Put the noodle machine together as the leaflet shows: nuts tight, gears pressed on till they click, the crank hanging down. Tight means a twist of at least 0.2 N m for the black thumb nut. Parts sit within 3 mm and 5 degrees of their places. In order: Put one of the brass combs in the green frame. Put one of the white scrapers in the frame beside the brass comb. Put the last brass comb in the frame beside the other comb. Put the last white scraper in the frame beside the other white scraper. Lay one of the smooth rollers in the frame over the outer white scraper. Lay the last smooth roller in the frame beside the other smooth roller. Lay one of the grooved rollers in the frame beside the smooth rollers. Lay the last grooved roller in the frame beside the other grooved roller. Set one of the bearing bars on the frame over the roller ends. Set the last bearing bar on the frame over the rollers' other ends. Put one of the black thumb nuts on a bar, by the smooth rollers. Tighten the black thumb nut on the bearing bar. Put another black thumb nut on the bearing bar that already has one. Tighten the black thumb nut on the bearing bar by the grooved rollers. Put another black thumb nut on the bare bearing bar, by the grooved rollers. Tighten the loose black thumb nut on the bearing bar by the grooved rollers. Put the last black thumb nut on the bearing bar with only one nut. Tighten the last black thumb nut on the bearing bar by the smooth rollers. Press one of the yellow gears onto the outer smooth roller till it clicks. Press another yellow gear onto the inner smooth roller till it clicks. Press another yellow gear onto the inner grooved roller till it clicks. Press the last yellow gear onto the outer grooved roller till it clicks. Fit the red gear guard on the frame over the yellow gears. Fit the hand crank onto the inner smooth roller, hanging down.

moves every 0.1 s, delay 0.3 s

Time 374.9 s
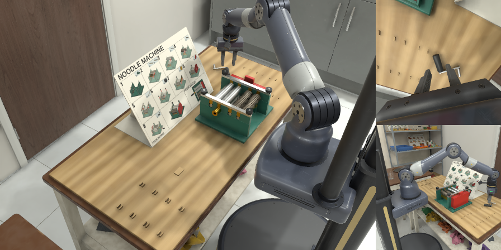C543 R553745608500600500400500495039e576643539

hold
R501499498
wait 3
R500506500
R499515500
R499520500
R500520500501500501500
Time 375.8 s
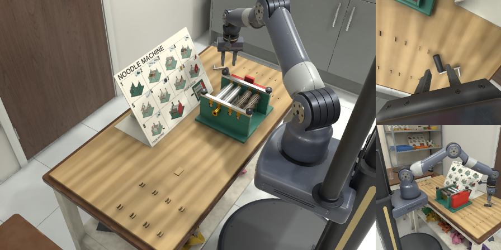C543 R553745608500600500400500495039e576643539

R501518499
R501512499
R500506499
hold
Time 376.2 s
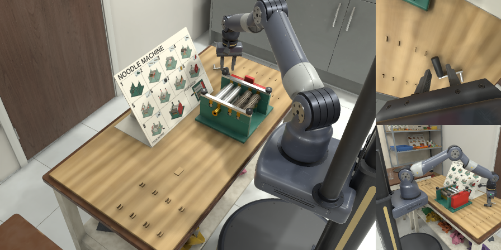C543 R552754608500600500400500495039e575648541

hold
R501498500500500500462
hold
hold
